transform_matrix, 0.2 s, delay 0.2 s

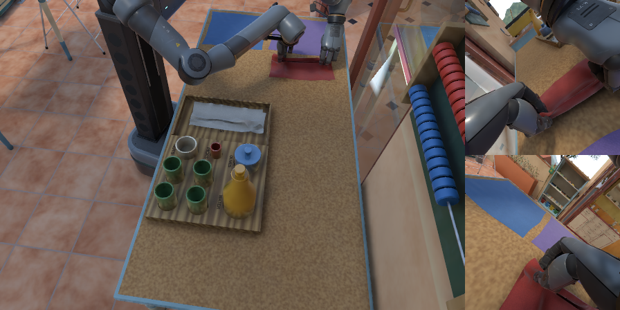R 504 103 18, 0 -1 -100, -25 97 -1, 0, tips 22 40 123, 24 56 123, 6 51 120, -13 40 67. L 661 136 28, -1 1 -100, -27 96 1, 0, tips 23 -39 124, 24 -55 123, 6 -49 120, -13 -40 67. Base. Camera 736 -952 836, -22 54 -81, 92 39 0
right matrix: -0.968 -0.251 -0.001 0.504 -0.251 0.968 -0.008 0.103 0.003 -0.008 -1.000 0.018; gripper: 0.000; thumb: 0.022 0.040 0.123; index: 0.024 0.056 0.123; middle: 0.006 0.051 0.120; ring: -0.013 0.040 0.067
left matrix: -0.964 -0.266 -0.010 0.661 -0.266 0.964 0.007 0.136 0.008 0.010 -1.000 0.028; gripper: 0.000; thumb: 0.023 -0.039 0.124; index: 0.024 -0.055 0.123; middle: 0.006 -0.049 0.120; ring: -0.013 -0.040 0.067
base: 0.000 0.000 0.000

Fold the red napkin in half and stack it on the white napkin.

right matrix: -0.968 -0.251 -0.002 0.505 -0.251 0.968 -0.008 0.094 0.004 -0.007 -1.000 0.033; thumb: 0.022 0.044 0.122; index: 0.024 0.050 0.121; middle: 0.006 0.049 0.120
left matrix: -0.966 -0.258 0.001 0.663 -0.258 0.966 0.002 0.133 -0.002 0.002 -1.000 0.040; thumb: 0.023 -0.044 0.122; index: 0.023 -0.049 0.121; middle: 0.006 -0.050 0.120
